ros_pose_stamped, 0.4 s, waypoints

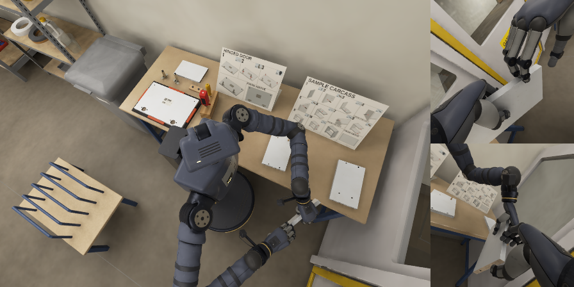R 411 -133 183, 26 38 -89, 48 74 46, 58, tips 15 11 125, 21 83 125, 4 84 125, -13 83 122, -27 86 109. L 481 -36 154, 0 1 -100, -74 67 1, 9, tips 16 -34 124, 21 -59 126, 4 -56 124, -13 -53 121, -28 -54 109. Base. Camera 261 -235 1282, -25 33 -91, 92 38 -11
right_pose: {position: {x: 0.4113, y: -0.1326, z: 0.1827}, orientation: {x: 0.277, y: 0.931, z: 0.228, w: 0.072}}
right_gripper: {position: 0.0578}
right_thumb: {thumb_x: 0.0151, thumb_y: 0.0109, thumb_z: 0.1247}
right_index: {index_x: 0.0207, index_y: 0.0831, index_z: 0.1252}
right_middle: {middle_x: 0.0041, middle_y: 0.0841, middle_z: 0.1251}
right_ring: {ring_x: -0.0127, ring_y: 0.0833, ring_z: 0.1218}
right_little: {little_x: -0.0275, little_y: 0.0859, little_z: 0.1089}
left_pose: {position: {x: 0.4806, y: -0.0364, z: 0.1538}, orientation: {x: -0.407, y: 0.913, z: 0.005, w: 0.003}}
left_gripper: {position: 0.0091}
left_thumb: {thumb_x: 0.0164, thumb_y: -0.0337, thumb_z: 0.1238}
left_index: {index_x: 0.0212, index_y: -0.0594, index_z: 0.1261}
left_middle: {middle_x: 0.0042, middle_y: -0.0563, middle_z: 0.1243}
left_ring: {ring_x: -0.0127, ring_y: -0.0526, ring_z: 0.1210}
left_little: {little_x: -0.0279, little_y: -0.0539, little_z: 0.1091}
base: {forward: 0.0000, left: 0.0000, turn_left: 0.000}

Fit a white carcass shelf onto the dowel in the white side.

right_pose: {position: {x: 0.4114, y: -0.1318, z: 0.1805}, orientation: {x: 0.277, y: 0.932, z: 0.222, w: 0.070}}
right_gripper: {position: 0.0590}
right_thumb: {thumb_x: 0.0153, thumb_y: 0.0111, thumb_z: 0.1247}
right_index: {index_x: 0.0207, index_y: 0.0833, index_z: 0.1252}
right_middle: {middle_x: 0.0041, middle_y: 0.0851, middle_z: 0.1271}
right_ring: {ring_x: -0.0127, ring_y: 0.0831, ring_z: 0.1218}
right_little: {little_x: -0.0277, little_y: 0.0863, little_z: 0.1088}
left_pose: {position: {x: 0.4796, y: -0.0383, z: 0.1575}, orientation: {x: -0.406, y: 0.914, z: -0.001, w: -0.001}}
left_gripper: {position: 0.0000}
left_thumb: {thumb_x: 0.0176, thumb_y: -0.0788, thumb_z: 0.0968}
left_index: {index_x: 0.0191, index_y: -0.0296, index_z: 0.1109}
left_middle: {middle_x: 0.0048, middle_y: -0.0433, middle_z: 0.1178}
left_ring: {ring_x: -0.0115, ring_y: -0.0470, ring_z: 0.1183}
left_little: {little_x: -0.0278, little_y: -0.0538, little_z: 0.1091}
base: {forward: 0.0000, left: 0.0000, turn_left: -0.191}
